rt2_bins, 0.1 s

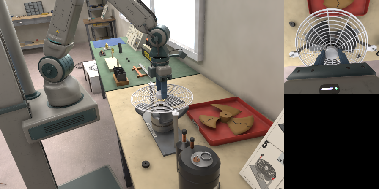R 388 -299 172, 0 0 -100, -23 -97 0, 43. Camera -35 -970 560, 40 80 -44, 87 -48 -8

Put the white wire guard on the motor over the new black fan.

0 128 128 128 128 128 128 120
